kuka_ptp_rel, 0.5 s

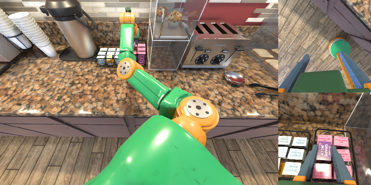R joints 81 -1 50 58 122 73 -1, 547 -425 128, 49 -49 -72, -71 -71 0, 35. L joints 134 53 -106 88 115 -111 36, 346 253 181, 0 0 -100, 0 -100 0, 80. Torso joints 784. Camera 105 -50 431, 40 -39 -83, -70 -72 0

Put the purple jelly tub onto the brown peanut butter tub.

R: PTP_REL {A1 -5.15, A2 -1.61, A3 1.78, A4 3.38, A5 1.86, A6 -3.28, A7 -0.86}
R: GRIP(33.2)
L: PTP_REL {A1 0.02, A2 0.04, A3 0.00, A4 0.05, A5 0.00, A6 -0.01, A7 0.02}
